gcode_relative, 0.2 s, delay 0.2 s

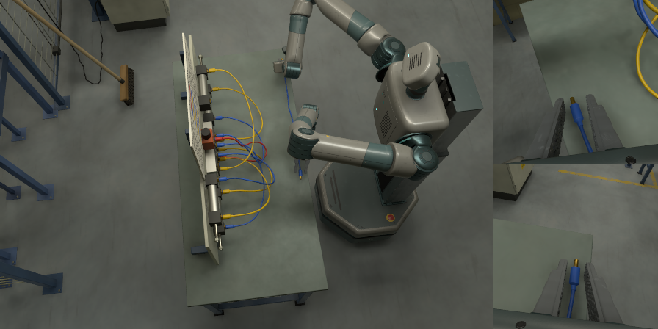R 454 -496 886, 3 -71 -71, -100 -3 0, 26. L 459 88 887, 21 74 -64, 96 -28 0, 32. Base. Camera 706 783 2715, -1 -38 -93, -99 11 -4

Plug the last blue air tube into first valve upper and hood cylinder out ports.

T1 G91 G1 X0.3 Y0.2 Z-6.0
T2 G91 G1 X-0.2 Y0.1 Z-6.4
